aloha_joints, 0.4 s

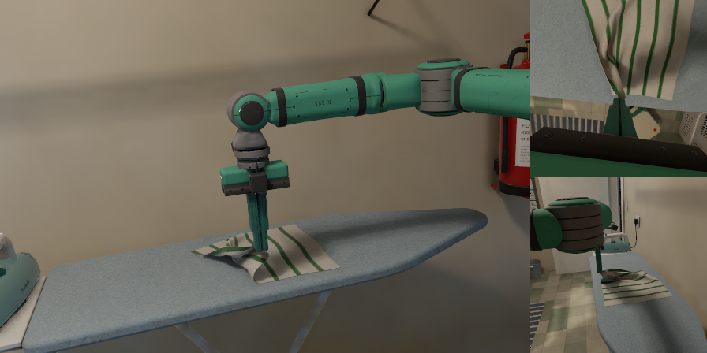R joints -44 91 -91 88 -89 89 -91, 119 645 970, 0 1 -100, 68 -74 -1, 2. Camera -664 150 1354, 83 50 -25, 49 -87 -9
[-0.761, 1.593, -1.589, 1.542, -1.552, 1.546, -1.582, 0.02]

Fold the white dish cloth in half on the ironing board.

[-0.562, 1.568, -1.622, 1.728, -1.580, 1.520, -1.635, 0.01]
